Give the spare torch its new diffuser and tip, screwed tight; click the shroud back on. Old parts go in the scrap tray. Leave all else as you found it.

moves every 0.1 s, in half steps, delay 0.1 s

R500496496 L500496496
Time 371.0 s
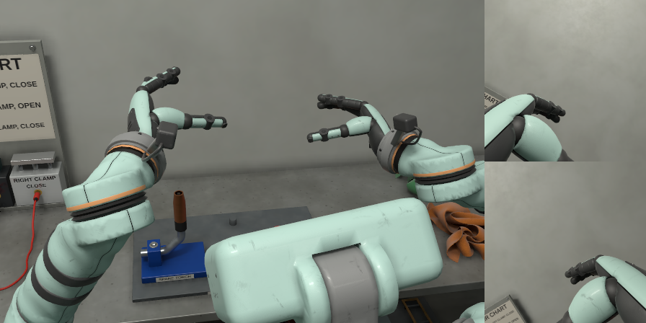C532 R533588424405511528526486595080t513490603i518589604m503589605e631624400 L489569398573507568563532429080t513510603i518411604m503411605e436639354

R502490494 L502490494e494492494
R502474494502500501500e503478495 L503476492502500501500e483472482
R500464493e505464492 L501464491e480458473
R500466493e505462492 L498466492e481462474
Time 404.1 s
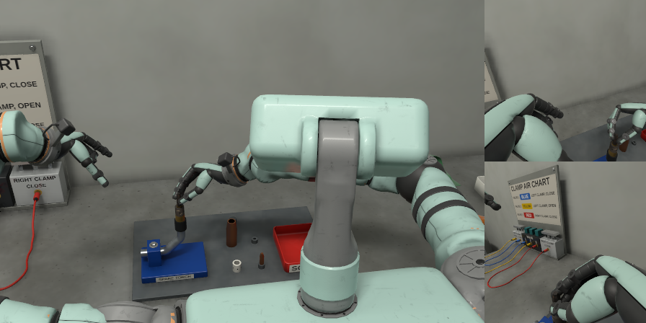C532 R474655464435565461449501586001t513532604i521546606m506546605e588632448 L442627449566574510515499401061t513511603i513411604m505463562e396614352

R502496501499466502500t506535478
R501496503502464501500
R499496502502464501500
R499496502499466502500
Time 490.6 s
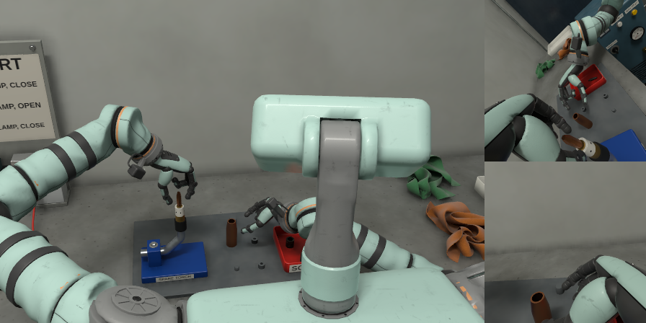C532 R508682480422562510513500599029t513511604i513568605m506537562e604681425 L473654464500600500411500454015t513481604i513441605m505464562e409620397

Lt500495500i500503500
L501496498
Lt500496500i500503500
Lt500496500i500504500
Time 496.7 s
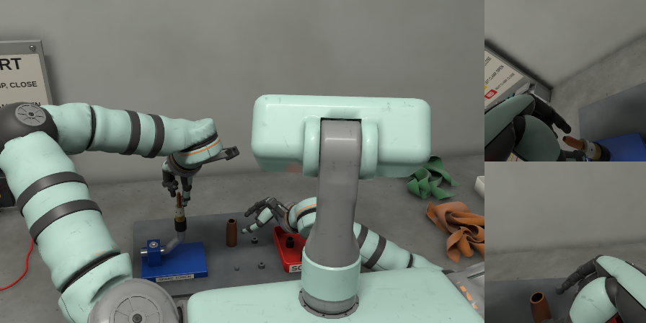C532 R508682480422562510513500599029t513511604i513568605m506537562e604681425 L473654464501600500571499429015t513480604i513441605m506464561e429586404

L500496496501394503500
L501496498499394502500
L501498498500396500500
L499498497502396501500
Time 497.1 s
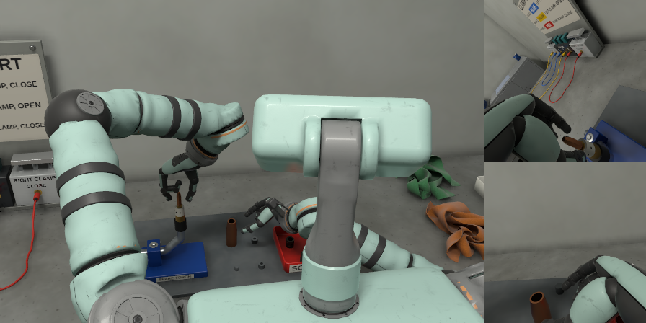C532 R508682480422562510513500599029t513511604i513568605m506537562e604681425 L473654464501600500600499502015t513480604i513441605m506464562e445585413

L499498497499396502500
L499498497499396502500
L499498497502398501500
L499498497502398501500
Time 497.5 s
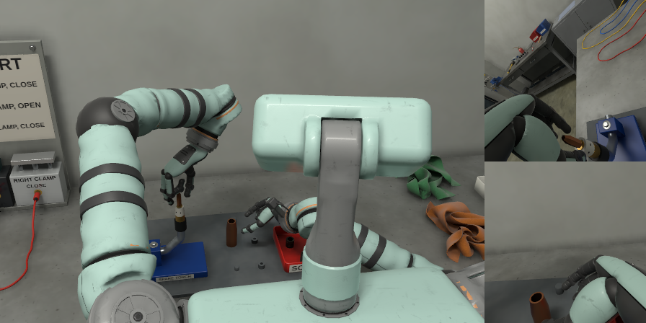C532 R508682480422562510513500599029t513511604i513568605m506537562e604681425 L473654464500600500567500574015t513480604i513441605m506464562e454591419

L500498496500398500500
Re501498503 L500498496501398498500e455554507
L498500496501396498500
L495500497501398498500
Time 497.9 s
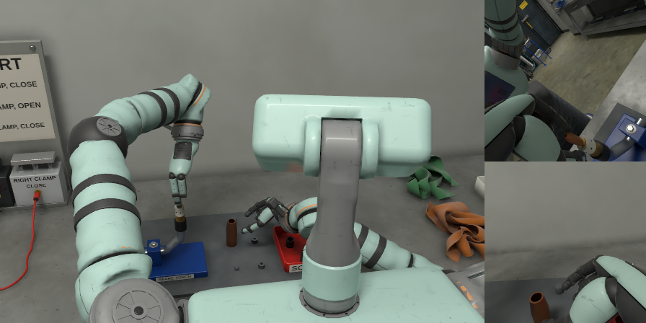C532 R508682480422562510513500599029t513511604i513568605m506537562e604681425 L473654464500600500493500600015t513480604i513441605m506464562e448600422

L498498496501398498500
L500498496501396498500
L500498496501396498500
L499496497501394498500
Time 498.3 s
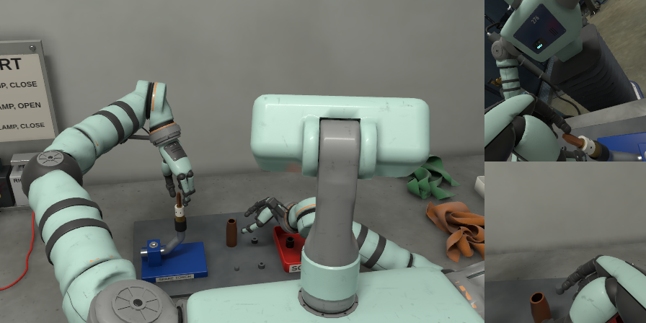C532 R508682480422562510513500599029t513511604i513568605m506537562e604681425 L473654464499600500431500572015t513480604i513441605m506464562e430613417

L499496497503396499500
L502496497503396499500
L504496498504394498500
L504494498504404498500
